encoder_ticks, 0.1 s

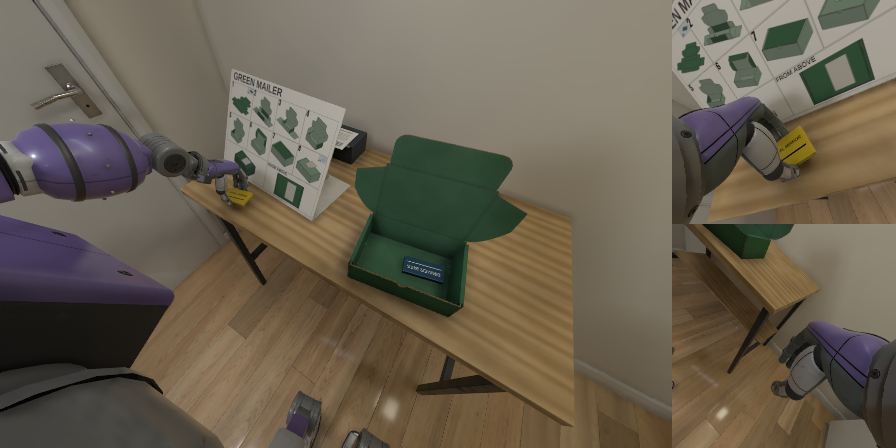R joints -35 9 69 125 88 -72 -55, 104 -448 851, 0 0 -100, 98 18 0, 31, tips 15 24 124, 20 70 126, 4 69 125, -12 70 122. L joints 44 86 -44 92 75 -28 14, 463 497 841, 0 0 -100, -100 -4 0, 47, tips 15 -12 124, 21 -75 126, 4 -75 125, -13 -74 121. Torso joints 431. Base. Head 25 52. Camera 155 32 1306, 56 26 -79, 42 -91 0
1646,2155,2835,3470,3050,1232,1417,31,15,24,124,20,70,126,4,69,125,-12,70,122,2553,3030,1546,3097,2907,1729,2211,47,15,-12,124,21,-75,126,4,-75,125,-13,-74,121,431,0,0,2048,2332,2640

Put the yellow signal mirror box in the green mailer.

1646,2155,2835,3470,3050,1232,1417,31,15,24,124,20,70,126,4,69,125,-12,70,122,2554,3049,1551,3139,2876,1716,2264,33,16,-27,123,21,-64,124,4,-69,124,-13,-73,121,431,0,0,2048,2332,2640
